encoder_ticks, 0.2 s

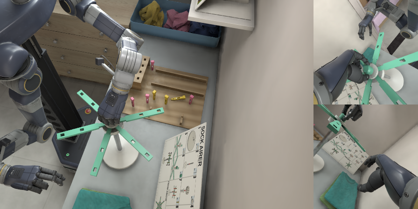R joints 105 19 -10 109 85 -108 -64, 255 -476 1048, 59 -2 -81, 79 21 57, 70, tips 15 4 125, 24 89 126, 6 89 125, -10 40 66, -21 39 60. L joints -23 77 -42 62 74 -92 -34, 388 -228 1131, 0 -1 -100, 31 95 -1, 13, tips 6 -27 125, 25 -64 126, 7 -45 70, -10 -42 61, -21 -41 56. Torso joints 625. Base. Camera 623 -575 1893, -10 50 -86, 97 25 3
3246,2259,1932,3290,3019,817,1319,70,15,4,125,24,89,126,6,89,125,-10,40,66,-21,39,60,1791,2929,1568,2749,2891,1002,1662,13,6,-27,125,25,-64,126,7,-45,70,-10,-42,61,-21,-41,56,625,0,0,2048

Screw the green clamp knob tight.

3246,2259,1932,3290,3019,818,1319,71,15,4,125,24,89,126,6,89,125,-10,41,66,-21,39,60,1791,2929,1568,2748,2891,1002,1660,0,4,-42,124,26,-50,123,6,-45,69,-10,-41,62,-21,-41,55,625,0,0,2048
